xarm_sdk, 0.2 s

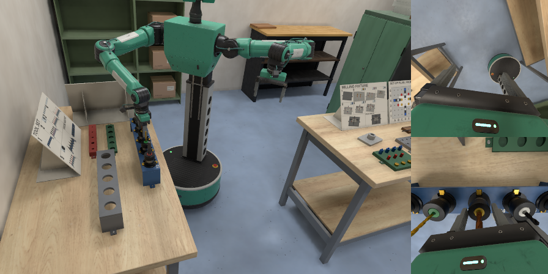R 621 -26 151, -1 0 -100, -64 -77 0, 57. L 437 548 424, 0 0 -100, 0 -100 0, 110. Base. Camera 1658 649 960, -79 -25 -56, -36 93 9
right.set_servo_cartesian([620.7, -26.2, 151.3, 179.9, 0.5, -39.8])
right.set_gripper_position(438)
left.set_servo_cartesian([437.0, 548.2, 423.9, 179.9, 0.1, 0.0])
left.set_gripper_position(850)
base.move(0.0, 0.0, 0.0)

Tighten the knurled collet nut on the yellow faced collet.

right.set_servo_cartesian([620.9, -25.6, 151.3, 180.2, 0.3, -12.3])
left.set_servo_cartesian([437.1, 548.1, 423.9, 180.0, 0.0, 0.0])
base.move(-0.1, -0.1, 0.0)
